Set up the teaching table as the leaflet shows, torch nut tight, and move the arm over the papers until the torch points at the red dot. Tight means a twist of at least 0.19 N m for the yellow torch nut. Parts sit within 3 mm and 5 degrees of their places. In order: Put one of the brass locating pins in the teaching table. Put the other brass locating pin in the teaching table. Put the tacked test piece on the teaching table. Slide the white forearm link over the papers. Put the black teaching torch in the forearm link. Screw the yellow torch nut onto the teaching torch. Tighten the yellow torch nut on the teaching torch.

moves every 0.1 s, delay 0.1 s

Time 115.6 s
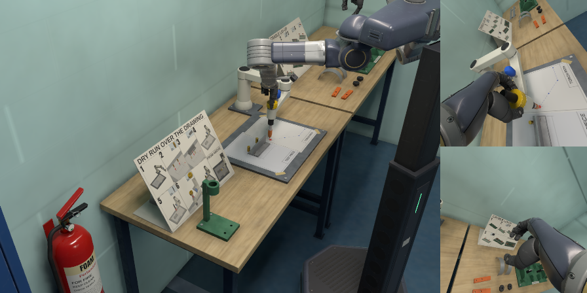C535 R651675774480594528444466576041t515519624i523574625m506575625r490540566l478539559e705701712 L556749686500600500478500403041t516481624i524425625m507425625r490458556l478458551e532656598

L501500500500528500500e509554486
L501500500500533500500e513553496
L501500499500537500500e512539513
L502500499500545500500
L502500500500552500500
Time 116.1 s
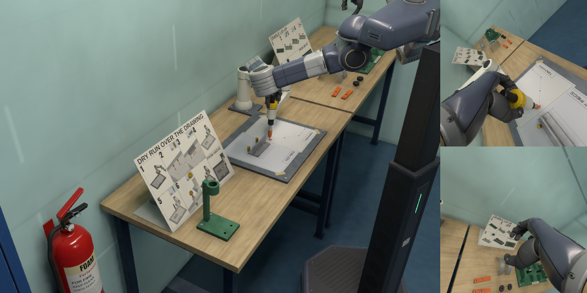C535 R650675774480594528444466576041t515519624i523574625m506575625r490540566l478539559e705701712 L556749686500600500428500431041t516481624i524425625m506425625r490458556l478458551e536678595

L502500500500555500500e508494558
L502500500500555501500
L502500500500555501500
L502500500500554501500e522485560
L502500500500549501500
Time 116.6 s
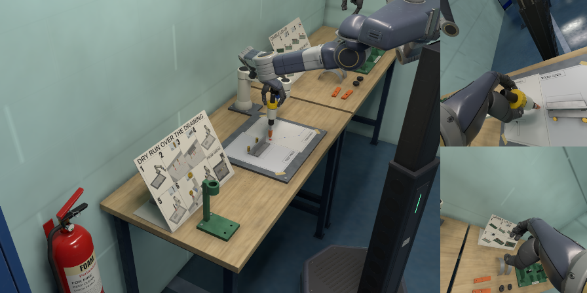C535 R650675774480594528444466576041t515519624i523574625m506575625r490540566l478539559e705701712 L556749687501600500403501525041t516481624i524426625m506426625r490458556l478458551e542677622

L501499499500541501500
L501499499499531501500t498483496r499499500e518494528
L500500499499521501500
L500500499500510501500
hold
